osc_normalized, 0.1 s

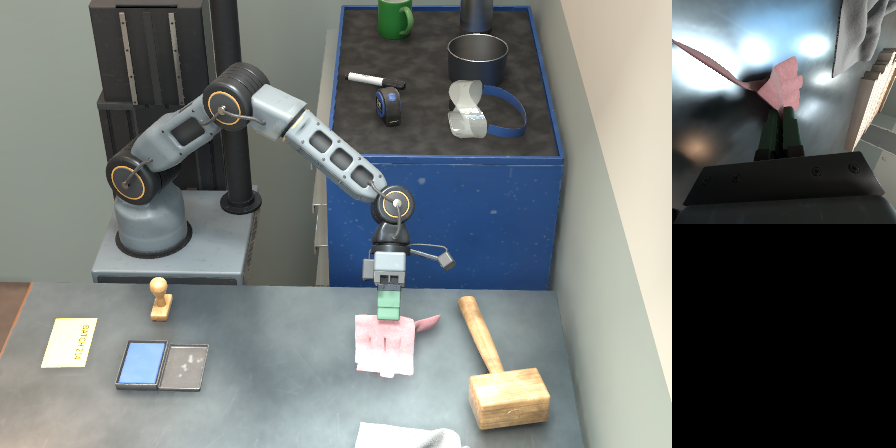R 391 487 859, 69 -2 -73, 73 -2 69, 4. Camera 1802 490 2098, -80 -5 -59, -5 100 -2

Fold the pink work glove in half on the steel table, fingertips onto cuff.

[-0.042, -0.022, -0.055, 0.003, 0.011, 0.001, 0.88]
